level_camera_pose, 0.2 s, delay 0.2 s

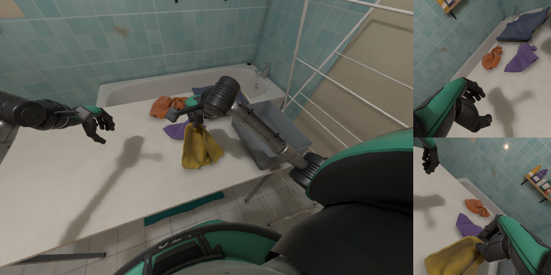R -35 360 344, -4 100 9, -46 -10 88, 0, tips 17 39 123, 21 54 126, 4 53 125, -13 47 122, -28 49 109. L -327 373 303, 0 100 0, -1 0 -100, 40, tips 15 -19 124, 21 -74 125, 4 -74 125, -13 -75 121, -28 -77 109. Base. Head -20 49. Camera 563, 2 79 62, 100 -2 0
R491590336496600509454490588000t500500500i500500500m500500500r500500500l500500500 L418593326500600500499500400040t500500500i500500500m500500500r500500500l500500500 B500500500 E500500

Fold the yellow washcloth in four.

R483573340490598516448482583000t505540476i497473486m501488493 Lt500499500
